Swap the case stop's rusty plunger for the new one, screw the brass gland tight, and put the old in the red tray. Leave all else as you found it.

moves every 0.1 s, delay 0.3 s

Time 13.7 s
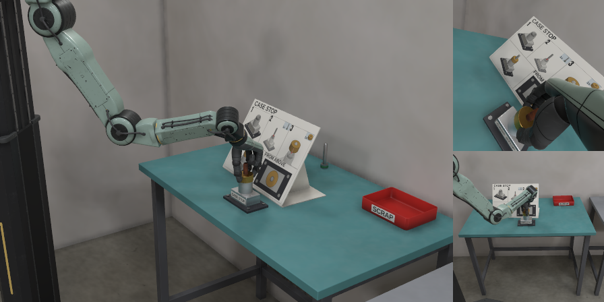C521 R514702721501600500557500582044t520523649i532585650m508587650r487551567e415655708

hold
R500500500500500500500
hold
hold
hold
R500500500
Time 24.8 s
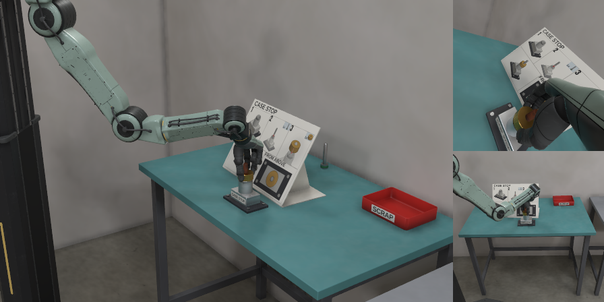C521 R514700721501600500539500592045t520522649i531587650m508586650r487552567e422650707

R499472500500507500500
R500464499500512501500
R502460497500514501500
R505463493500514500500
R509472485500513500500
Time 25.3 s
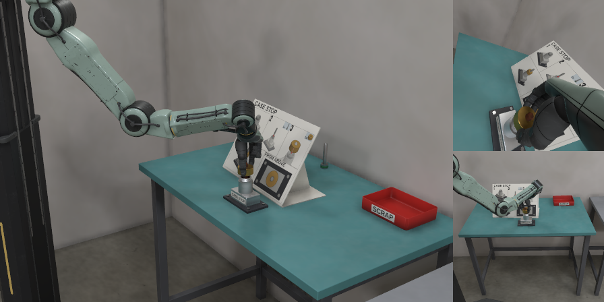C521 R514695721500600500525500597045t520522649i531587650m508586650r487552567e426647706

R512482480500512500500
R513491479500510500500
R513498479500509500500
R515502476500510500500
R517507472500512500500
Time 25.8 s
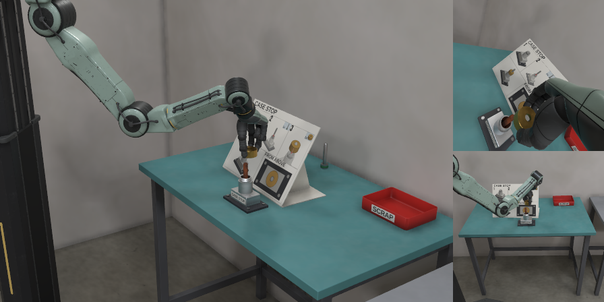C521 R517677716500600500548500588045t520522649i531587650m508586650r487552567e427646703

R519515469500515500500
R519524469499517500500
R516533475499517499500
R510540483499517499500
R505545491499517499500
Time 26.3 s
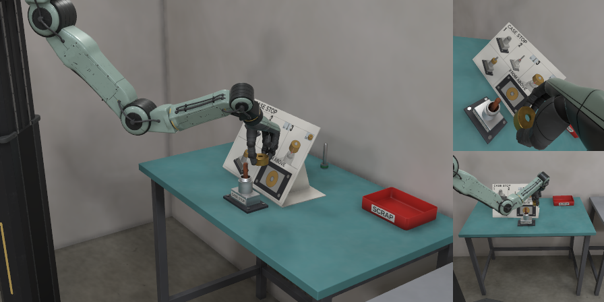C521 R526680701499600501568500573045t520522649i531587650m508586650r487552567e430642698

R502546496499517498500
R499547500499517499500
R499545501499516499500
R499540501499512499500
R499532501499507499500
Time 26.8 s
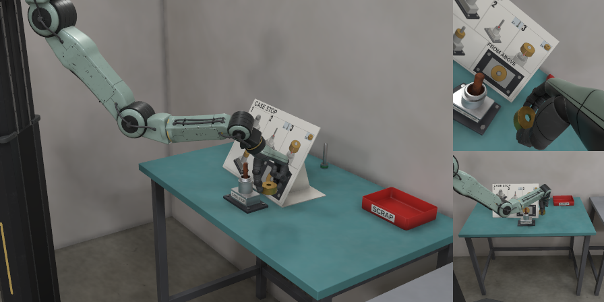C521 R532702692499600501588501547045t520522649i531587650m508586650r487552567e426645698

R499522501
R499513501
R500505500
hold
hold
